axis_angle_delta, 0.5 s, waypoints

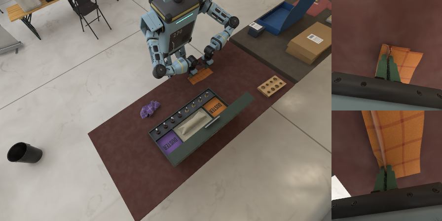R 335 -91 821, 0 0 -100, 100 -5 0, 3. L 346 92 821, 0 0 -100, 100 -5 0, 4. Base. Camera 1022 -785 2036, -41 21 -89, 60 79 -9

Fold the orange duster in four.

right position: -0.8 0.1 -0.4; rotation: -0.74 0.65 0.18 0.1; gripper: 0.4
left position: -0.8 0.1 -0.3; rotation: 0.88 0.48 0.00 0.1; gripper: 0.4
base: 0.0 0.0 0.0
